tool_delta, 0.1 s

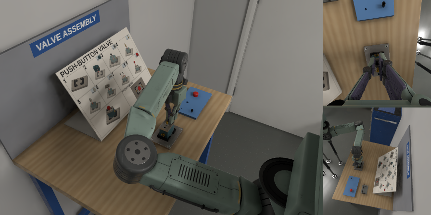R 53 684 713, 0 100 0, 80 0 -60, 9. Base. Camera 1628, 2 67 74, 100 -3 0

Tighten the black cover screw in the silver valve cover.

R500500500500500500491
